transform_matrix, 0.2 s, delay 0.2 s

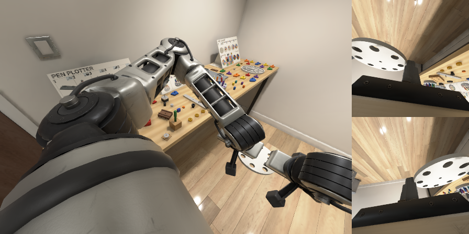R 447 35 904, 54 14 -83, -26 96 0, 0. L 407 169 904, 53 16 -83, -28 96 1, 0. Base. Head 58 42. Camera 84 71 1272, 39 63 -67, 85 -53 0
right matrix: -0.799 -0.263 0.541 0.447 -0.220 0.965 0.145 0.035 -0.560 -0.003 -0.829 0.904; gripper: 0.000
left matrix: -0.797 -0.280 0.535 0.407 -0.229 0.960 0.162 0.169 -0.559 0.007 -0.829 0.904; gripper: 0.000
base: 0.000 0.000 0.000
head: 1.014 0.732

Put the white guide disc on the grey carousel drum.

right matrix: -0.798 -0.270 0.539 0.446 -0.222 0.963 0.153 0.037 -0.561 0.003 -0.828 0.905
left matrix: -0.797 -0.276 0.538 0.408 -0.228 0.961 0.155 0.167 -0.560 0.001 -0.829 0.905
base: 0.020 0.000 -0.008
head: 1.013 0.732
